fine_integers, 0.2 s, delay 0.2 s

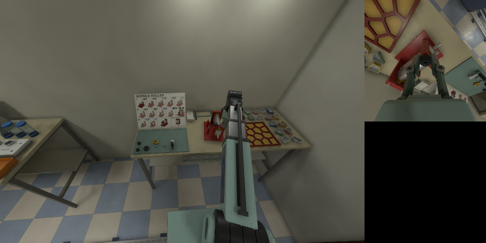R 630 -178 174, 0 0 -100, -67 74 0, 25. Base. Camera 37 164 791, 72 -5 -69, -6 -100 0
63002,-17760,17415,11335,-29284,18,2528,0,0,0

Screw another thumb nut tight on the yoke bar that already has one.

63200,-17667,17312,-4458,-31117,15,1387,0,0,1
